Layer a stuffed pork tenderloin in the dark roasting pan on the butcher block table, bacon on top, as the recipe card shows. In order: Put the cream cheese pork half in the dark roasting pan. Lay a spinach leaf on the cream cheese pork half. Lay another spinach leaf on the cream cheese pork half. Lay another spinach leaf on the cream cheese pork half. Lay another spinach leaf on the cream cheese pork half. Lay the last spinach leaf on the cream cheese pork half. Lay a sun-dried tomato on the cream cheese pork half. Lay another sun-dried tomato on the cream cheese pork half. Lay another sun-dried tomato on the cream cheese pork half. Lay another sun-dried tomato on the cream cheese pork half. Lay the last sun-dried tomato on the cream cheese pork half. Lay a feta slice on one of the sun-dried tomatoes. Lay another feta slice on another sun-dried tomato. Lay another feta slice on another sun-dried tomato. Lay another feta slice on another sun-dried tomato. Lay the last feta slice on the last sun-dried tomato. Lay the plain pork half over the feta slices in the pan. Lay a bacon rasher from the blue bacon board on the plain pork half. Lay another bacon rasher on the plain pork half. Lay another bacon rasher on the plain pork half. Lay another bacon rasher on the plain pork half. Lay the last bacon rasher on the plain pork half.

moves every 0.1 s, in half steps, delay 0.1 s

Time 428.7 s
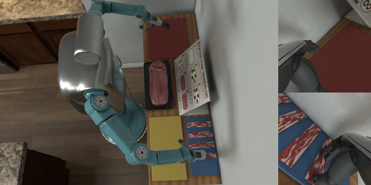C567 R552871292501600500600499504046t514516624i521577625m504576625e468783284 L496846510500600500400500496096t515533610i521375610m504373611e401791522

hold
Rt501501501
Rt502506500i500493500m500492500
Rt502512501i502493501m499493502
Rt502515500i502493501m500492501
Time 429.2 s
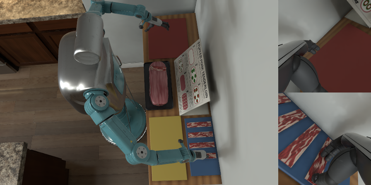C567 R552871292500600500600500504037t515519625i521572625m504571625e468783284 L496846510500600500400500496096t515533610i521375610m504373611e401791522

Rt502515500i501492500m500491500
Rt502516499i500490499m500490499
Rt502516498i499490498m500490498
Rt502517497i499490498m501490497
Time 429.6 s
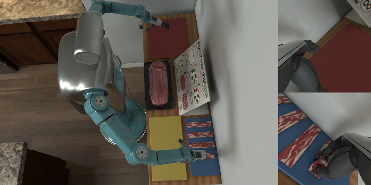C567 R552871292501600500600499504007t517538624i522561625m504560625e468783284 L496846510500600500400500496096t515533610i521375610m504373611e401791522

Rt502515496i499490498m501490497
Rt501505499i499490498
Rt501502499i499489497
Rt501502499
hold
